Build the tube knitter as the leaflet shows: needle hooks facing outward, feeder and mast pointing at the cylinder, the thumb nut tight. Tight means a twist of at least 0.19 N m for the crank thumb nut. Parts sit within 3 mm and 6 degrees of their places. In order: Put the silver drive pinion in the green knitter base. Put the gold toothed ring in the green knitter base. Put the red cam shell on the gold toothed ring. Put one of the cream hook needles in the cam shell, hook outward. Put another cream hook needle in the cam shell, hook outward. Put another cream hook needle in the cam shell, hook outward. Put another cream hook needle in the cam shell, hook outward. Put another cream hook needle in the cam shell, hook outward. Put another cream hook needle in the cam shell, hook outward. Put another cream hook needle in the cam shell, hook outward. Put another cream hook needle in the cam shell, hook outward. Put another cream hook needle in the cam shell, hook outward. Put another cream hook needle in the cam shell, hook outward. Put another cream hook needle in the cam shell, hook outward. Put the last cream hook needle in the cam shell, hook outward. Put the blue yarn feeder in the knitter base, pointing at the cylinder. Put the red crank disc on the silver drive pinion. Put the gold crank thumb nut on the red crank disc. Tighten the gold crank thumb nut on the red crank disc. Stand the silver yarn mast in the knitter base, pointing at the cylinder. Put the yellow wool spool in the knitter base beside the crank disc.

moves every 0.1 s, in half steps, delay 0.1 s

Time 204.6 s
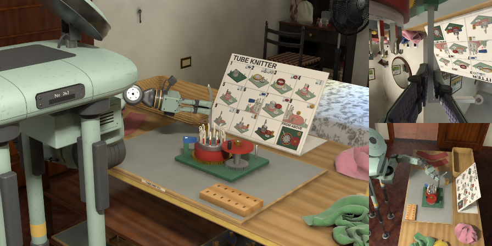C520 R521653694599516504496501600009e381671661

R500530500
R500520500499500502515
R500512500499500502514
R500504500500500500500
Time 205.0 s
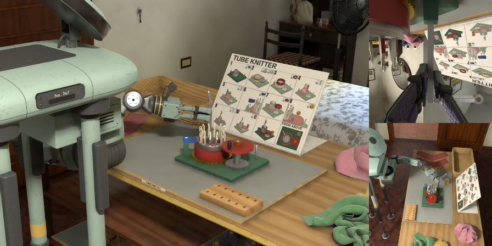C520 R521658694599517504496501600012e381674660

hold
hold
hold
R471494499
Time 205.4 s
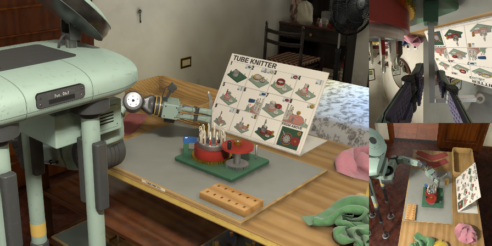C520 R521658694599517504496501600024e381675660

R448488497501504504500
R456476498502526524500
R480462497503552546500
R495454496508566556500
